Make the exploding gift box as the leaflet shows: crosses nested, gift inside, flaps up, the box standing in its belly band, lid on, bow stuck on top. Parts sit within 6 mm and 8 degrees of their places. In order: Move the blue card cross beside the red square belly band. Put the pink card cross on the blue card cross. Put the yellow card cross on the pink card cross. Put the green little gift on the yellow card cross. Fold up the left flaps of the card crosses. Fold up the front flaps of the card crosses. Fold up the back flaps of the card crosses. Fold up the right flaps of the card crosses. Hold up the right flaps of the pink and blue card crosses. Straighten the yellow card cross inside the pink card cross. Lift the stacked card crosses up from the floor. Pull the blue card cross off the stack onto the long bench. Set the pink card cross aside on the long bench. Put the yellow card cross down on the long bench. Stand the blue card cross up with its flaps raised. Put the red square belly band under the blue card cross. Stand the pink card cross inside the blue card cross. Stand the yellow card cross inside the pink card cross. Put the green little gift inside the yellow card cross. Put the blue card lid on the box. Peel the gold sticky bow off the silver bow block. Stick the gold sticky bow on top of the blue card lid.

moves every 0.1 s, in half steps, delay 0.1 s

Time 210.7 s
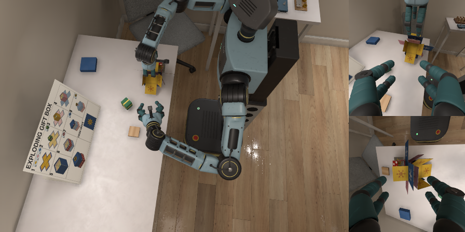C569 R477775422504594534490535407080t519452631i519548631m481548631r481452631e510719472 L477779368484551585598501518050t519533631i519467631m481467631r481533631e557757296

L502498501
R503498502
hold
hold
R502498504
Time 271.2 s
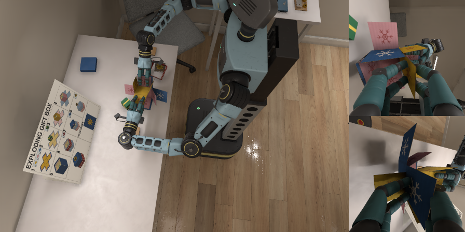C569 R467796410494576435493435425000t519502625i519513631m481510632r481499628e520750505 L462793384522506597501400505000t519506630i519495630m481497629r481507631e525773322

Rr500526480 L489496447
Rt500510493i500463474r500524481 L489496447r500459465
hold
Ri500462474m500462472 L494496465
Lt500471480i500533471m500530474r500457463
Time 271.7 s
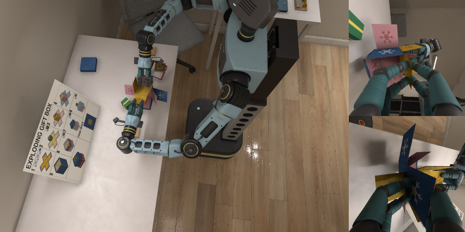C569 R468796411494576436493435424000t519504624i519514632m481512632r481502626e520750505 L461792379522505597501400505000t519508631i519499628m481500627r481509633e525772321

hold
Li500530474m500528476
hold
hold
Lm500529475r500461466
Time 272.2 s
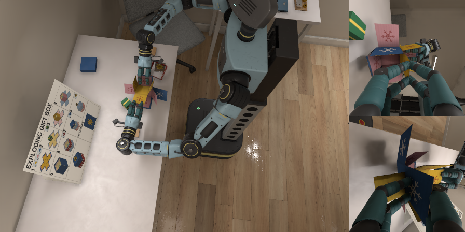C569 R467796412493576435493435424000t519503625i519512631m481511632r481502626e521750506 L461792377521506598501400506000t519506630i519501627m481501627r481506631e524771321

hold
hold
hold
hold
hold
